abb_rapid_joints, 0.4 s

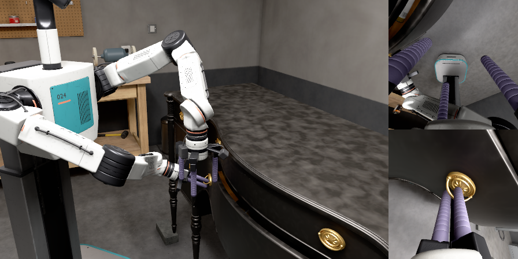R joints 69 -8 62 89 -26 84 -7, 523 291 755, 80 43 -43, 37 21 90, 10. L joints 117 12 57 86 98 79 -127, 615 -16 937, 0 0 -100, 26 -97 0, 111. Torso joints 709. Camera 990 -897 1476, -37 86 -35, 92 40 0
T_ROB_R: MoveAbsJ [69.4,-8.3,62.2,89.3,-26.4,84.1,-7.3], vmax, fine, tool0;
T_ROB_R: g_MoveTo 10.0;
T_ROB_L: MoveAbsJ [116.9,11.6,56.5,86.3,97.8,79.5,-127.2], vmax, fine, tool0;
T_ROB_L: g_MoveTo 110.7;
Set_torso [708.8];

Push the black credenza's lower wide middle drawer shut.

T_ROB_R: MoveAbsJ [68.3,-11.2,64.0,81.7,-23.6,78.2,-6.7], vmax, fine, tool0;
T_ROB_R: g_MoveTo 0.0;
T_ROB_L: MoveAbsJ [116.9,11.7,56.5,86.2,97.9,79.5,-127.3], vmax, fine, tool0;
